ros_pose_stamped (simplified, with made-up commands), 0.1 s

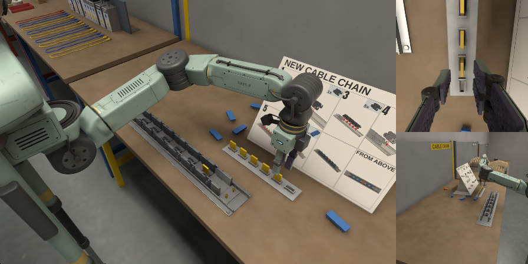R 656 -378 78, 0 0 -100, 100 -1 0, 30. Base. Camera 182 -585 643, 47 57 -67, 75 -67 -4
pose: {position: {x: 0.6556, y: -0.3780, z: 0.0782}, orientation: {x: 0.709, y: 0.705, z: -0.001, w: 0.000}}
gripper: {position: 0.0300}
base: {forward: 0.0000, left: 0.0000, turn_left: 0.000}

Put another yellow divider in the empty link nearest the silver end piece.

pose: {position: {x: 0.6556, y: -0.3780, z: 0.0732}, orientation: {x: 0.709, y: 0.705, z: -0.001, w: 0.000}}
gripper: {position: 0.0190}
base: {forward: 0.0002, left: -0.0003, turn_left: 0.000}
